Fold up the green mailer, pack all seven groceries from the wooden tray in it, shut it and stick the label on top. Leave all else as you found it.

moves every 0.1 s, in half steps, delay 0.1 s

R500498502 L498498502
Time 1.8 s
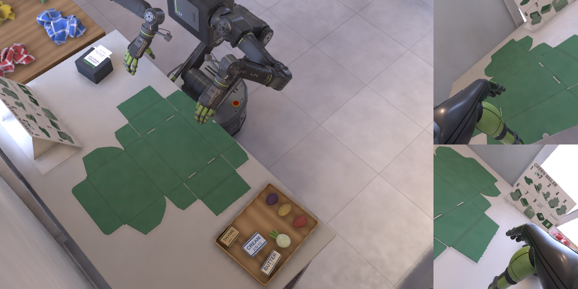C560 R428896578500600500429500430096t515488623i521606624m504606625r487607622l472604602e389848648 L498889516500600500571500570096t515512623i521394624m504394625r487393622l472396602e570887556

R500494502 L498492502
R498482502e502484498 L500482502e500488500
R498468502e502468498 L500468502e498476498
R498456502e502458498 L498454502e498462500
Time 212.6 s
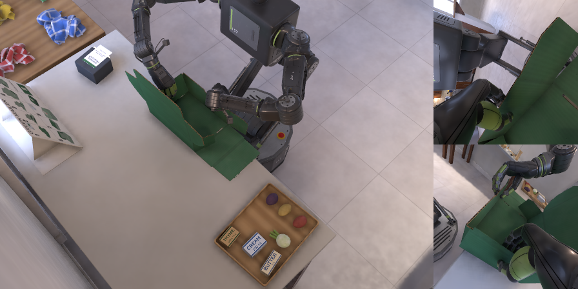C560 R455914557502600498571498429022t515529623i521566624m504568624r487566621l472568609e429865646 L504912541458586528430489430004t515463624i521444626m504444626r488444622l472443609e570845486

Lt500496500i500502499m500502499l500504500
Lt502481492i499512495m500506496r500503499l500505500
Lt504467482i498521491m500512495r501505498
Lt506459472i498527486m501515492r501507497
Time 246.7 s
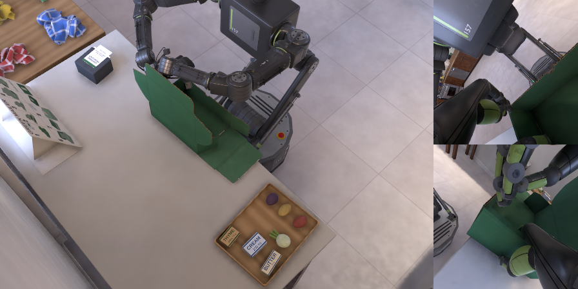C560 R455926554499600497573499432003t516539622i521558624m504558624r487558621l473557609e430870644 L470900565481596519430500428000t514441618i522453624m504452624r487449622l472448609e526842509

L482516503
L496514501t504487492i497513494
Lt504488493i497512494m501505497
L500502500
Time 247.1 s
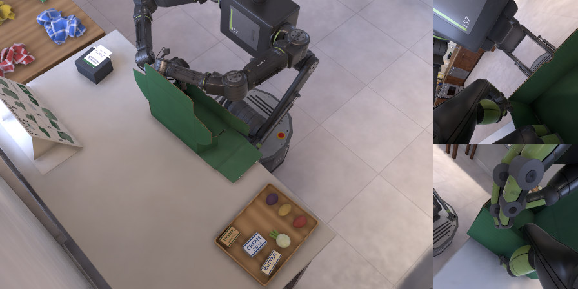C560 R455926554499600497573499432003t516539622i521558624m504558624r487558621l473557609e430870644 L467903565481596519430500428000t514441618i522453624m504452624r487449622l472448609e523846512

hold
Lt504485491i496512494m501506497
Lt504484490i496512494m501506496
hold
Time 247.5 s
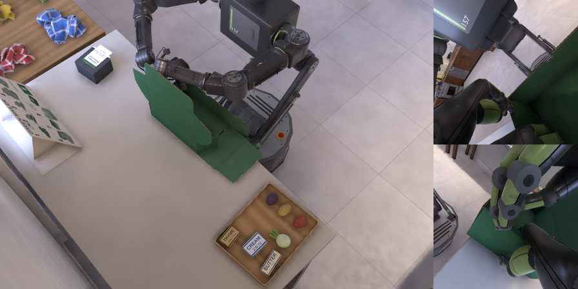C560 R455926554499600497573499432003t516539622i521558624m504558624r487558621l473557609e430870644 L466903565481596518430500428000t514441618i523454624m504452624r487449622l472448609e523846513

Li497513493
Lt506482488i498516492m501507496
Lt506480487i498517491m501508496
Lt506479486i497517491
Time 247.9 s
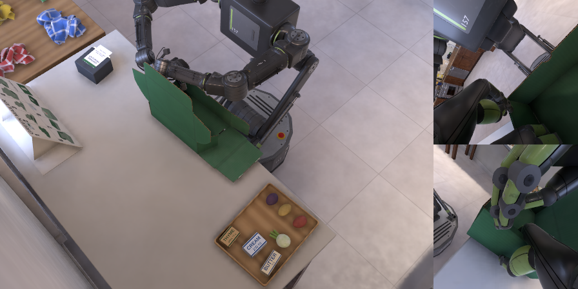C560 R455926554499600496573498432003t516539622i521558624m504558624r487558621l473557609e430870644 L467903565481596518430500428000t514440618i522454624m504452624r487449622l472448609e523846512

Lt506481487
Lt505484489i498515492
Lt505485490m500508496
Lt505484489i497515492
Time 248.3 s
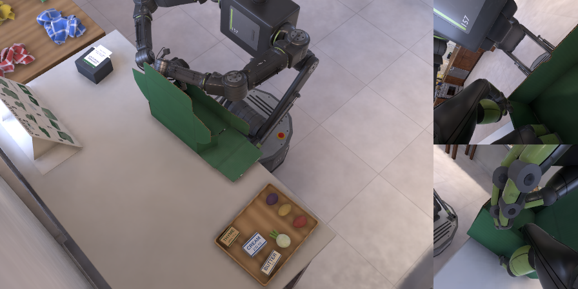C560 R455926554499600496573498432003t516539622i521558624m504558624r487558621l473557609e430870644 L467903565481596518430500428000t514440617i521454624m504452624r487449622l472448609e523846512

Lt506483489m501508496
Lt506489493i499511494m502505497
Lt505490494i498511495
Lt506486491i498513493m502506496
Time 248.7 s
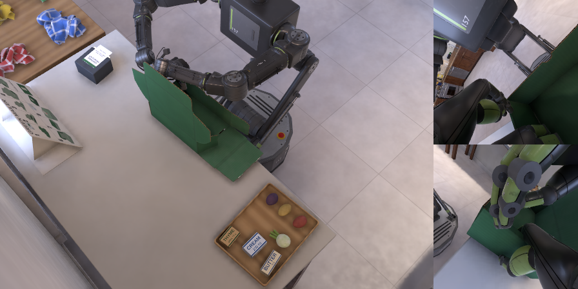C560 R455926554499600496573498432003t516539622i521558624m504558624r487558621l473557609e430870644 L467903565481596518430500428000t513439617i520454623m503452624r487449622l472448609e523846513

Lt507482488i499516492m502508496
Lt506483489i498515492
Lt506480485i497517490m501510495
Lt506484489i498515492m501508495
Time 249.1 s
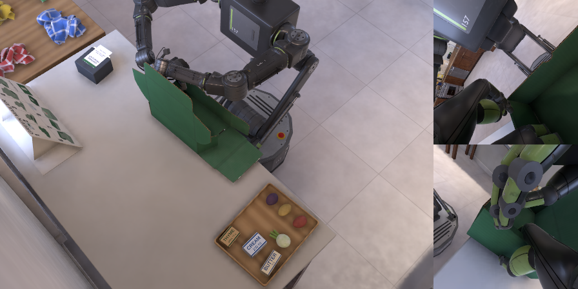C560 R455926554499600497573499432003t516539622i521558624m504558624r487558621l473557609e430870644 L466903565481596518430500428000t514438617i521455623m504452624r487449622l472448609e523846513

Lt506486491i498513493m501507496
Lt506487492i498511494
Lt506484489i498514492m502507496
Lt506486491i498512494m502506497
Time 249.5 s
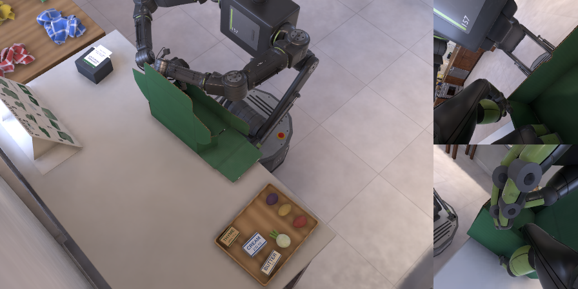C560 R455926554499600497573499432003t516539622i521558624m504558624r487558621l473557609e430870644 L466903565481596518430500428000t512438616i521456623m503453623r487449622l472448609e523846513

Lt506484489i498513493m502507496
Lt506479484i497517490m501509495
Lt506481486i497516491m501508495
Lt506480485i497517490
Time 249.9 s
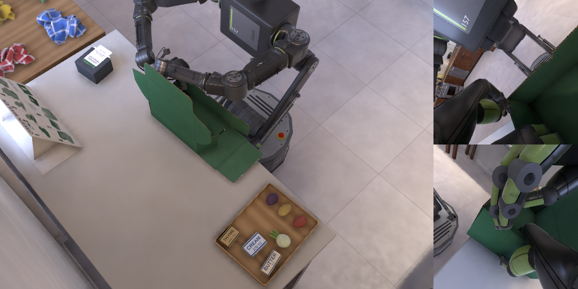C560 R455926554499600497573499432003t516539622i521558624m504558624r487558621l473557609e430870644 L466903565481596518430500428000t513437616i521456622m503454623r487449622l472448609e523846513

Lt506487492i498512494m502504498
Lt507486490i498512493m502505498
Li498513493
L502496500500496500500t505488492i498512494m501504498l500499500
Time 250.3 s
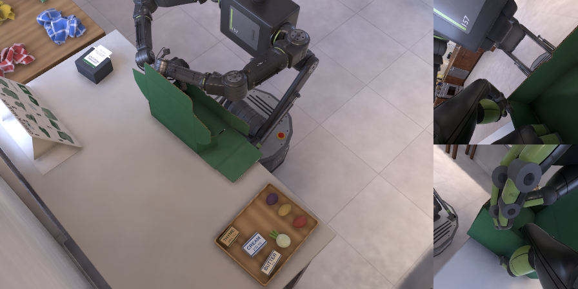C560 R455926554499600497573499432003t516539622i521558624m504558624r487558621l473557609e430870644 L466903565481596518430500428000t514436615i521456623m504454622r487449622l472448609e523846513

L502490500500486500500t503501500i499504498m500498500r500496500l500496500
L500488500500478500500t501521507i500491501m500489502r500492500l500494500
L500492502500474500500t501530509i500487502m500486503r500491500l500492500
L501496504500478500500t501530510i500485503m499485504r500493500l500493500
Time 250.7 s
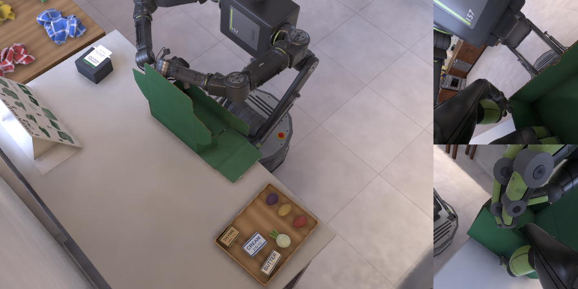C560 R455926554499600497573499432003t516539622i521558624m504558624r487558621l473557609e430870644 L466902565479596516439500421000t514437614i521455622m504454621r487444622l472443609e524845511

L500498502500488500500m499486505
L500502500
L500508500m499486506
L502514500
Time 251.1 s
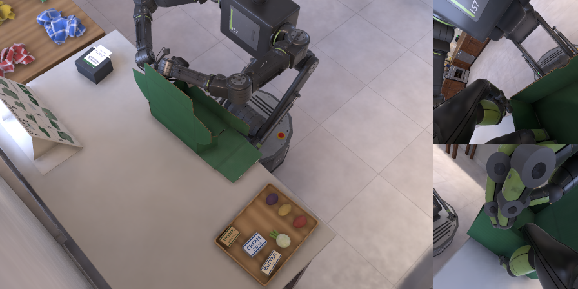C560 R455926554499600497573499432003t516539622i521558624m504558624r487558621l473557609e430870644 L466902565478596514446500416000t514437613i521455621m504454619r487439622l472437609e526845509

R499520504 L502518500e500506500
R499522504 L502520498i501484505e500506500
R499524504 L501528496i501480506e496512503
R499526504e500508502 L499532496i501476507
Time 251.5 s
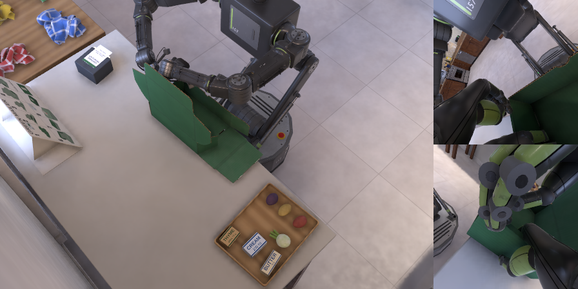C560 R455926554498600497573499432003t516539622i521557624m504558624r487558621l473557609e430870644 L467904566477596515445500416000t514438614i521457619m504454619r487439622l472437609e526846509

Li501471509
R499522504502500500500 Li500467510
Li499463510
Li500460510
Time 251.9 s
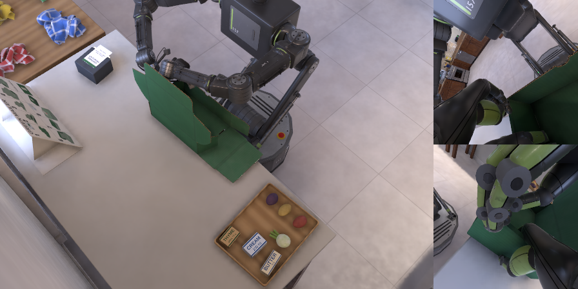C560 R455926554498600497573499432003t516539622i521557624m504558624r487558621l473557609e430870644 L467904566477596514445499416000t514438613i520456618m504454619r487439622l472437609e526846509

L499526494i499457510
Li498453509
Li498451509
Li497451508
hold
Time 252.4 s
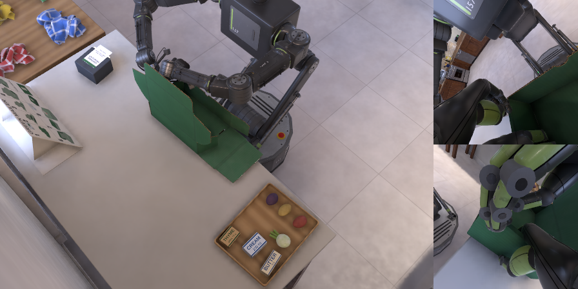C560 R455926554498600497573499432003t516539622i521557624m504558624r487558621l473557609e430870644 L466904566477596514446499416000t513438613i520455619m504454619r487439622l472437609e526846509

hold
R499522504
hold
hold
hold
hold
Li498452507
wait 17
Li499452508
hold
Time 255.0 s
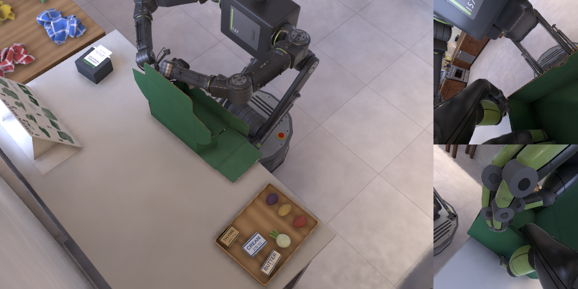C560 R455926554498600497573499432003t516539622i521558624m504558624r487558621l473557609e430870644 L466904566477596514446499416000t513438613i520455619m504454619r487439622l472437609e526846509

hold
Li499452507
hold
hold
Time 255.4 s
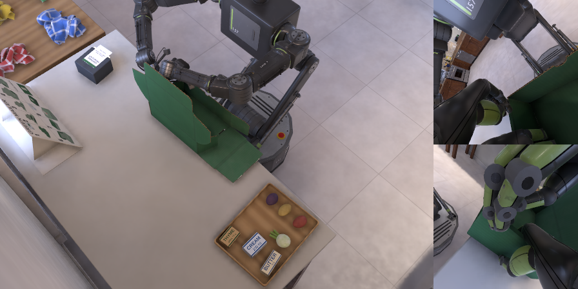C560 R455926554498600497573499432003t516539622i521557624m504558624r487558621l473557609e430870644 L466904565476596514446499416000t513438613i520454621m504454619r487439622l472437609e526845508

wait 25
Li498452506
hold
hold
hold
hold
hold
hold
hold
hold
hold
hold
hold
hold
hold
hold
hold
hold
hold
hold
hold
hold
Li499452506
hold
hold
hold
hold
hold
hold
hold
hold
hold
hold
Li498452507
hold
hold
hold
hold
hold
hold
L508506497500502498500t502531511i498450506m499485506r500498500l500498500
L521484493
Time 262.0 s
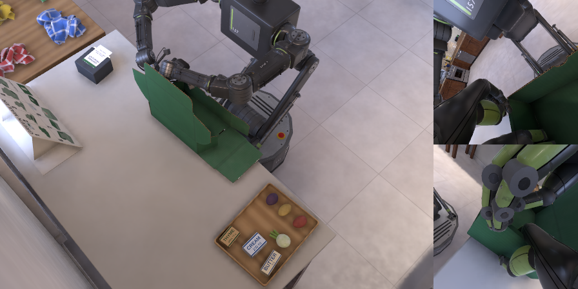C560 R455926554498600497573499432003t516539622i521557624m504558624r487558621l473557609e430870644 L467904565477596514446499416000t513438613i520454620m504454619r487439622l472437609e526846509

L548474484502506500500t501537511i498457504m499478506r500489500l500489500
L576474468502510502500t502532512i500480505m500484507r500499500l500499500e559482450
L593486459502510502500t500544512i500475504m499477507r500489500l500489500e574486444
L595492457502510502500t501534512i500484504m499485507r500504500l501503500e581492447
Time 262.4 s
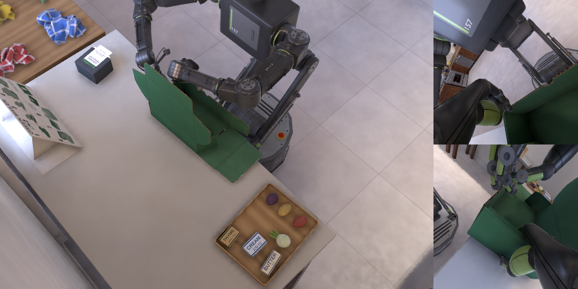C560 R455926554498600497573499432003t516539622i521558624m504558624r487558621l473557609e430870644 L479900561477596516441499419000t514437612i521452621m504453617r487433622l472431609e534843502

L595496459502512502500t500545512i501472505m499473508r500491500l501490500e582498453
L593496459502512500500t501534512i501481506m500484507r500505500l500505500e583498459
L593494457502510500500t500544512i501474506m498472508r500492500l500492500e586498464
L593496457502510500500t501534513i501480507m500482508r500505500l500506499e592500467
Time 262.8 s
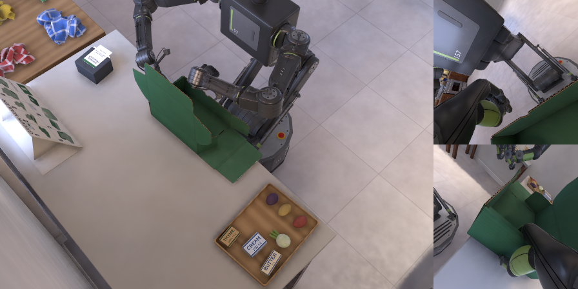C560 R455926554498600497573499432003t516539622i521557624m504558624r487558621l473557609e430870644 L499899552477595519435500424000t514438612i521454619m504452617r487430622l472428610e552842491

L590498456502510502500t500542513i502471507m498471509r500492500l500492499e591502476
L588500454502510500500t501534513i502479507m499484508r500506499l500505499e592504482
L586504452t500542512i501468506m499472508r500492499l500491500e595506487
L583508451t501531511i501482506m500490505r500506500l500506500e600506493
